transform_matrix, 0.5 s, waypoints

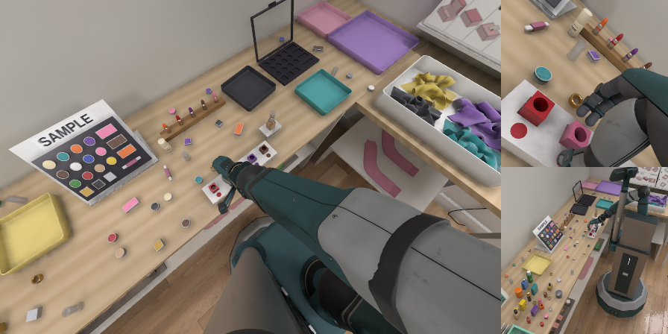R 25 414 39, -4 3 -100, 0 100 3, 44, tips 15 16 125, 21 76 125, 4 75 125. Base. Head 52 69. Camera -25 217 606, 23 28 -93, 78 -62 0
matrix: -0.999 0.003 -0.036 0.025 0.002 1.000 0.026 0.414 0.036 0.026 -0.999 0.039; gripper: 0.044; thumb: 0.015 0.016 0.125; index: 0.021 0.076 0.125; middle: 0.004 0.075 0.125
base: 0.000 0.000 0.000
head: 0.900 1.200

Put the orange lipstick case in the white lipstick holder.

matrix: -0.999 0.003 -0.035 0.025 0.002 1.000 0.027 0.414 0.035 0.027 -0.999 0.051; gripper: 0.042; thumb: 0.015 0.018 0.125; index: 0.021 0.075 0.125
